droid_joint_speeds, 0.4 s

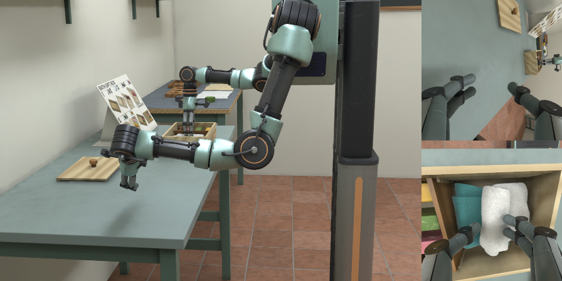R joints 15 44 76 49 -95 -98, 472 -504 82, 1 12 -99, 1 99 12, 35, tips 0 -27 146, 12 26 147, -12 25 147. L joints 13 14 86 66 -88 84, 522 141 111, 15 -79 -60, -21 -61 76, 50, tips 0 34 146, 12 -33 147, -12 -33 147. Torso joints 800. Base. Camera 110 1551 563, 13 -96 -24, -99 -13 -2

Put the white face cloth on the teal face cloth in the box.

[0.03, 0.06, 0.11, -0.04, -0.11, 0.06, 0.53, 0.000, -0.014, 0.001, 0.000, 0.011, 0.001, 0.000, 0.014, 0.001, 0.00, 0.00, 0.00, 0.00, 0.00, 0.00, 0.60, 0.000, 0.000, 0.000, 0.000, 0.000, 0.000, 0.000, 0.000, 0.000, 0.000, 0.000, 0.000, 0.000]
